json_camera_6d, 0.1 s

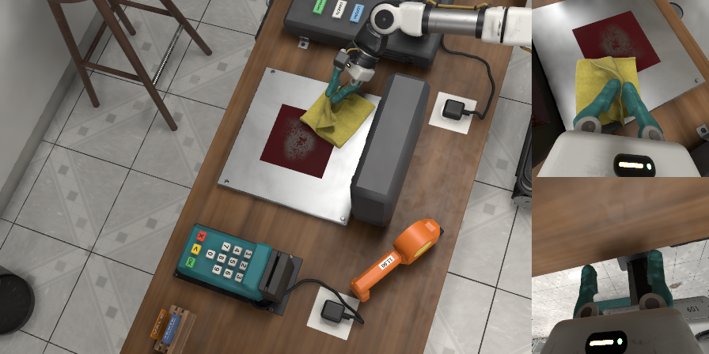R 560 -436 1384, 14 36 92, 36 -89 29, 72. L 142 -171 1338, -48 71 51, -52 -70 49, 2. Camera 1256, -14 -36 -92
{"right": {"position": [0.560, -0.436, 1.384], "rotation": [-0.924, -0.288, 0.250, 0.356, -0.887, 0.293], "gripper": 0.072}, "left": {"position": [0.142, -0.171, 1.338], "rotation": [-0.707, 0.026, -0.707, -0.515, -0.703, 0.490], "gripper": 0.002}}

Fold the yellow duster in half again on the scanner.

{"right": {"position": [0.560, -0.436, 1.384], "rotation": [-0.924, -0.288, 0.250, 0.356, -0.888, 0.293], "gripper": 0.072}, "left": {"position": [0.137, -0.170, 1.349], "rotation": [-0.665, 0.048, -0.746, -0.537, -0.725, 0.432], "gripper": 0.005}}
